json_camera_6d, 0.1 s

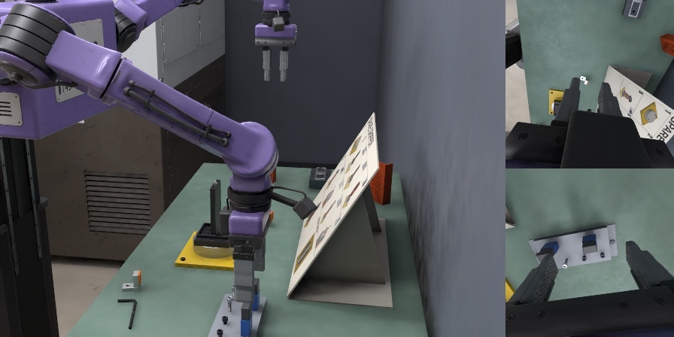R -3 173 992, 0 95 31, -17 31 -94, 94. L 55 -228 1535, -1 95 31, 99 6 -15, 28. Base. Camera 593, 0 -95 -31
{"right": {"position": [-0.003, 0.173, 0.992], "rotation": [0.985, 0.052, -0.162, -0.170, 0.305, -0.937], "gripper": 0.094}, "left": {"position": [0.055, -0.228, 1.535], "rotation": [0.164, -0.307, 0.938, 0.986, 0.057, -0.154], "gripper": 0.028}, "base": [0.000, 0.000, 0.000]}

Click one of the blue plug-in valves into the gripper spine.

{"right": {"position": [-0.004, 0.190, 0.998], "rotation": [0.987, 0.056, -0.152, -0.162, 0.311, -0.937], "gripper": 0.054}, "left": {"position": [0.055, -0.228, 1.535], "rotation": [0.163, -0.309, 0.937, 0.987, 0.057, -0.153], "gripper": 0.028}, "base": [0.000, 0.000, 0.000]}
